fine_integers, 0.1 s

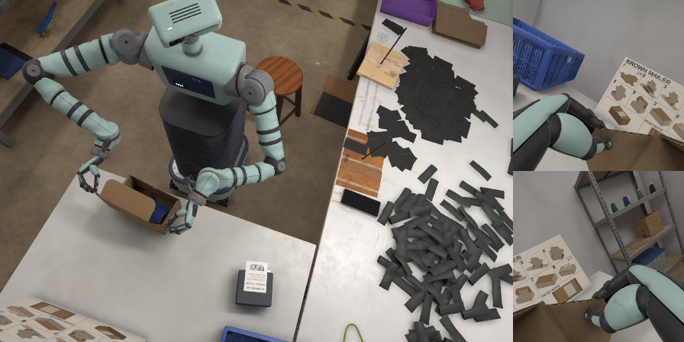R 576 -177 911, 74 61 -30, 64 -77 0, 0, tips 13 33 104, 17 43 105, 4 45 105. L 612 114 912, 61 -74 -29, -77 -63 0, 0, tips 12 -34 104, 17 -44 105, 4 -46 105. Base. Camera 819 379 1992, -42 -4 -91, -30 95 10
57605,-17677,91105,-21186,-7608,-15626,0,1298,3254,10366,1665,4318,10475,411,4472,10487,61167,11424,91182,19741,-9299,14585,0,1223,-3404,10390,1710,-4415,10464,418,-4592,10484,0,0,0

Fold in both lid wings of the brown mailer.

57586,-17734,91106,-21203,-7589,-15637,0,1600,5242,9474,1615,3138,9991,413,3682,10093,61163,11487,91192,19755,-9261,14627,0,1541,-5567,9338,1653,-3112,9825,421,-3806,10067,-5,-6,0
